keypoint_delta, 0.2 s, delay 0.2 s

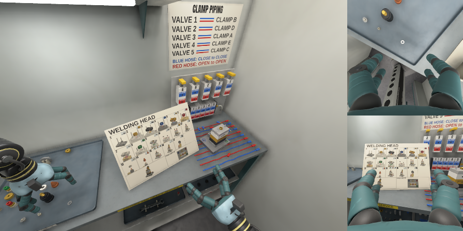R 113 461 206, -51 -7 86, 86 0 51, 112, tips 19 -66 131, 19 66 131, -19 66 131, -19 -66 131. L -418 471 169, 0 100 0, 61 0 80, 88, tips 19 51 131, 19 -53 131, -19 -52 131, -19 52 131. Base. Camera 1473, 0 62 78, 100 0 0

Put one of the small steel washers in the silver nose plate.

R500500500t500500500i500500500m500500500r500500500 L492555496470499473527499529t500477481i500522485m500524482r500477482 B500500500
